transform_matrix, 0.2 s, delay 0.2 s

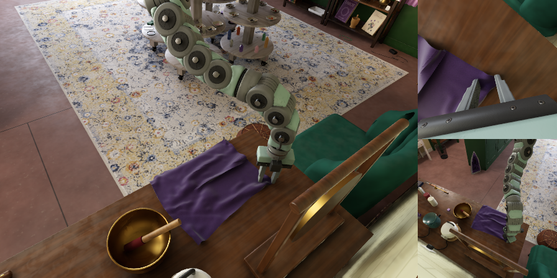R 579 189 13, 1 0 -100, 66 75 0, 34. Base. Camera 854 -315 775, -52 43 -74, 59 80 5
matrix: -0.754 0.657 0.005 0.579 0.657 0.754 -0.001 0.189 -0.005 0.002 -1.000 0.013; gripper: 0.034
base: 0.000 0.000 0.000

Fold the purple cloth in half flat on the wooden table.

matrix: -0.749 0.662 0.007 0.578 0.662 0.749 -0.001 0.188 -0.006 0.004 -1.000 0.010; gripper: 0.014
